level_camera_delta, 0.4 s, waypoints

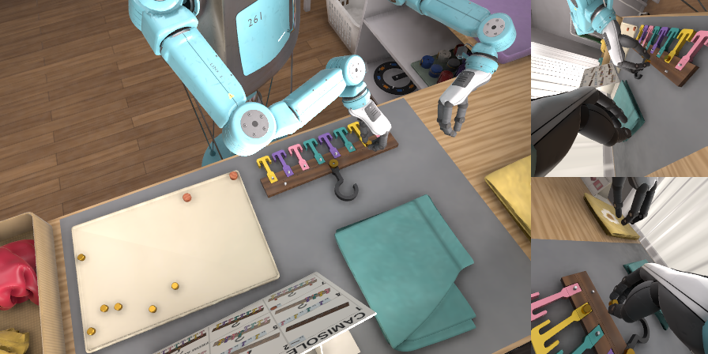R 239 811 559, 0 100 0, 72 0 -70, 6, tips 15 36 124, 24 57 125, 7 58 125. L 422 734 539, 18 86 -47, 86 10 51, 10, tips 15 -34 124, 21 -59 125, 4 -59 125. Base. Camera 880, -4 87 49, 100 5 0

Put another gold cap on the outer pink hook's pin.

R531509534500517500494t502519493i497491497m499490494 L500500500500500500501t500500500i500500500m500500500
